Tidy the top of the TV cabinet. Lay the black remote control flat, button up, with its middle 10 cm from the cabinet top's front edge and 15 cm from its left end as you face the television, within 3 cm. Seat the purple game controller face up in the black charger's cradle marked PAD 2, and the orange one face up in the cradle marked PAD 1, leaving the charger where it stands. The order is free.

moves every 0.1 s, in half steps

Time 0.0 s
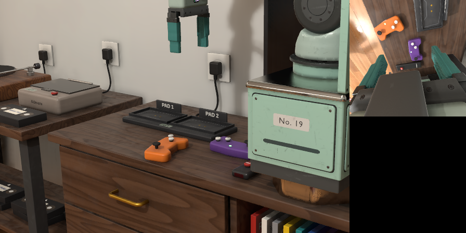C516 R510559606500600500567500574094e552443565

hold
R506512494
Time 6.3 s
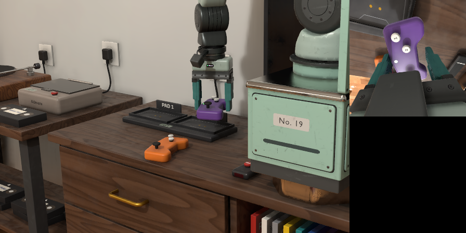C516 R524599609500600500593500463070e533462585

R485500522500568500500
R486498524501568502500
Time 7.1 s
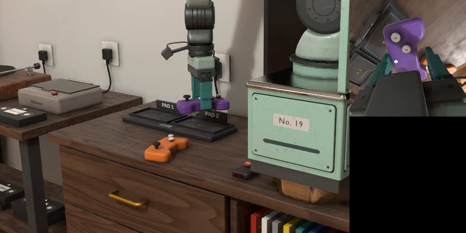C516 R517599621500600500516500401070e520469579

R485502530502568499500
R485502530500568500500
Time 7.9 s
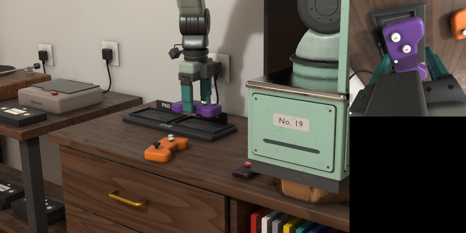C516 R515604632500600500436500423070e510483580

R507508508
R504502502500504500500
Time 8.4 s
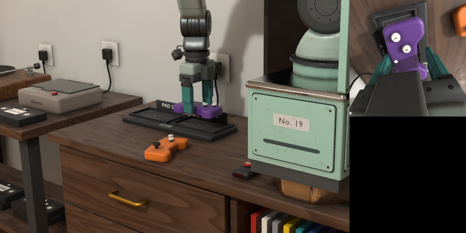C516 R515605633500600500433500426070e510484580

R506512503
R511526507
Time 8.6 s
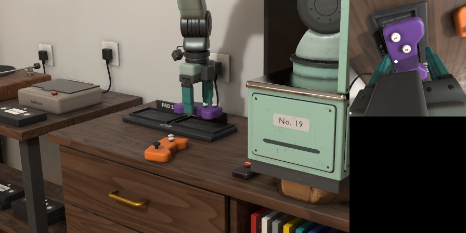C516 R516606633500600500433500426070e510485581

R511530507
R507526505
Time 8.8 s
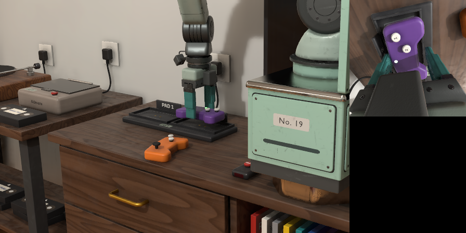C516 R517610634500600500433500426070e510487584

R503520501
R499516498
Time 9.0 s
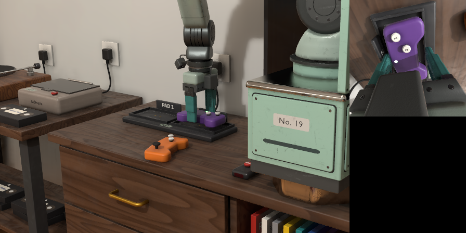C516 R517612634500600500433500426070e510489585

R497512499
R496512498
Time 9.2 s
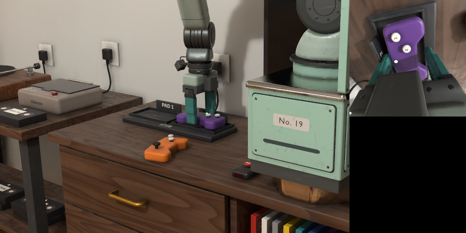C516 R517613634499600500433499426070e511489586

hold
hold
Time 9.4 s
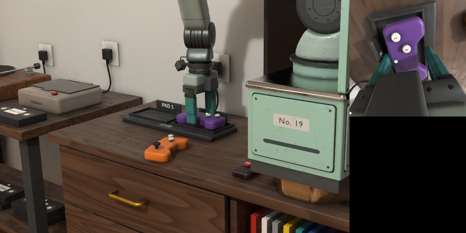C516 R517613634499600499433499426070e511489586

R498504501
R500496504
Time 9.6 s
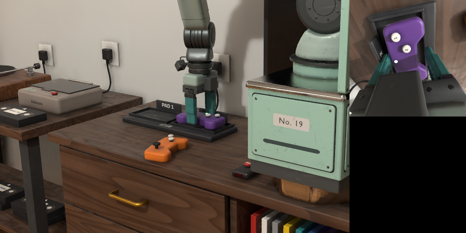C516 R517613634499600499433499426070e511489586

R501494506
R501496506
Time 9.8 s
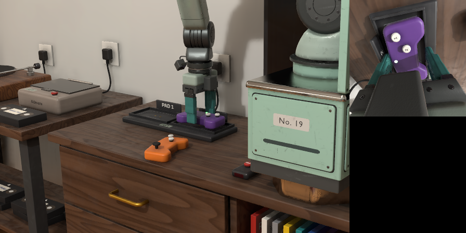C516 R517612635500600500433500426070e510489585

R500502504
R501508502
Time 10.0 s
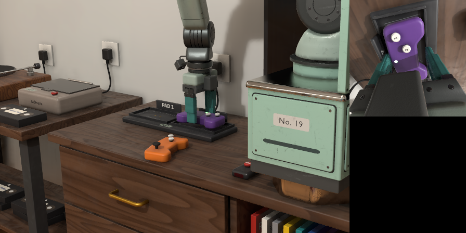C516 R517613636500600500433500426070e510490586

R500508500
R500506500
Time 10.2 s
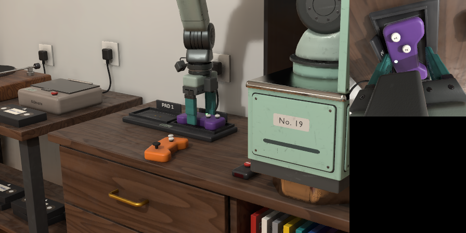C516 R517614636500600500433500426070e510490586

R497506499
R496504498
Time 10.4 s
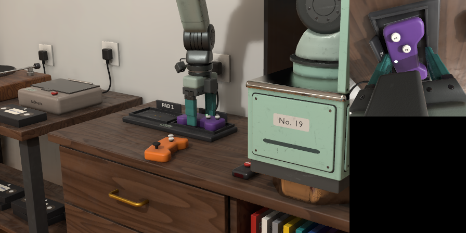C516 R517615636500600500433500426070e510491587

hold
hold
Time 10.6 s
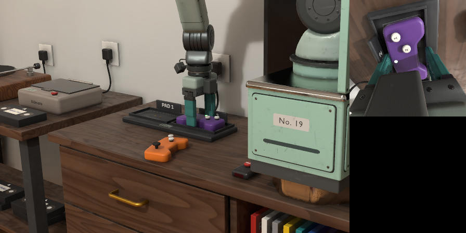C516 R517615635500600500433500426070e510491586

hold
R500502500500500500514
R500502500500500500511
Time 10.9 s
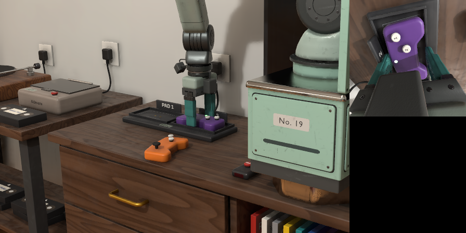C516 R517615635500600500433500426070e510491586

hold
hold
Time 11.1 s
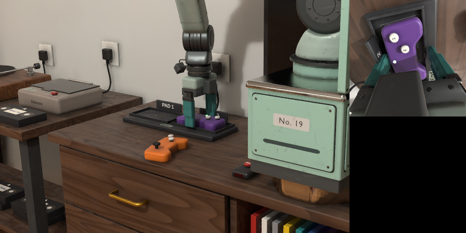C516 R517615635500600500433500426081e510491586

hold
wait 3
R499482498
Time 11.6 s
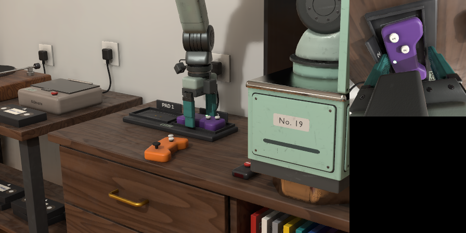C516 R517615635500600500433500426081e510491586

R501462497
R502440496499496498500
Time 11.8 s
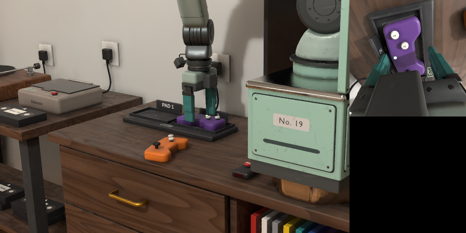C516 R517610635500600500433500425081e510488585

R506426490498488497500
R507432457496474493500
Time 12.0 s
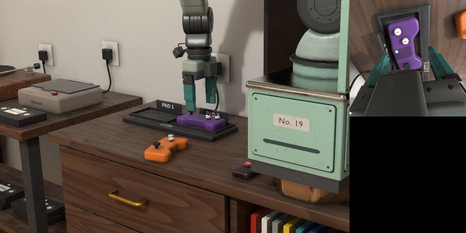C516 R518601633502600500438501422081e511483581

R511452422491462489512
R518476404491454484500
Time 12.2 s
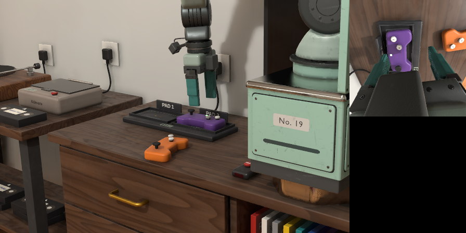C516 R519597624506600497451500413081e512477575

R523492399492450482500
R522500397492446482500
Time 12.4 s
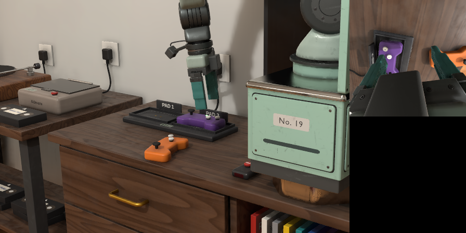C516 R522596613514599496468501405093e511473568

R516502400493446481500
R516502400497444479500
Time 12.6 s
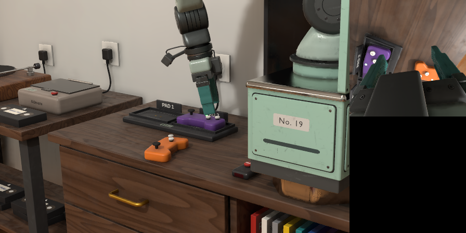C516 R524597599523597500494501400093e508471555

R517502405499444478500
R519502406500444479500
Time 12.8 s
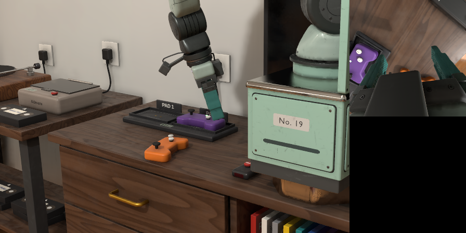C516 R525597592529596504510501401093e507471550

R520502407502444480500
R521502412505446481500
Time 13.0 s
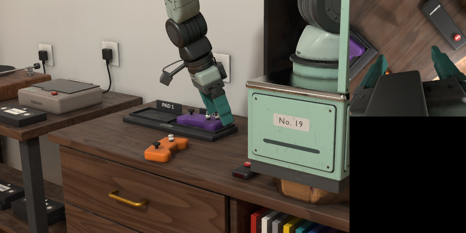C516 R528597582534593512531501405093e506471539

R520504415507446480500
R520506410508448482500
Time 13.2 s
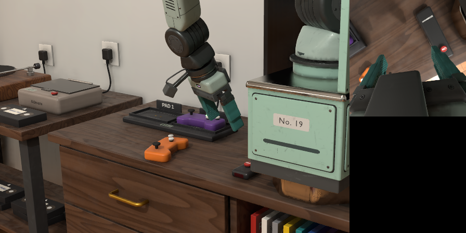C516 R530598572537590522550501413093e506472524

R519510413508454486500
R521520424507460489500
